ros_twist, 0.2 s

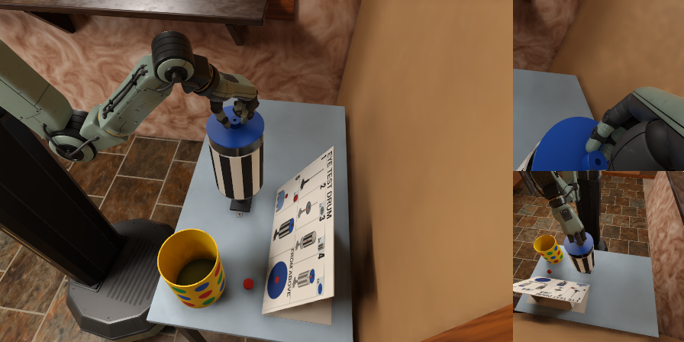R 541 207 1152, 0 -1 -100, 64 77 0, 21, tips 19 35 148, 31 73 150, 8 76 150, -14 52 67. Camera 760 -339 1715, -17 57 -80, 96 27 -1

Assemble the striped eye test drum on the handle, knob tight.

twist: {linear: {x: 0.001, y: 0.001, z: -0.025}, angular: {x: 0.00, y: 0.00, z: 0.00}}
gripper: {position: 0.006}
thumb: {thumb_x: 0.000, thumb_y: 0.000, thumb_z: 0.000}
index: {index_x: 0.000, index_y: 0.000, index_z: 0.000}
middle: {middle_x: 0.000, middle_y: 0.000, middle_z: 0.000}
ring: {ring_x: 0.000, ring_y: 0.000, ring_z: 0.000}
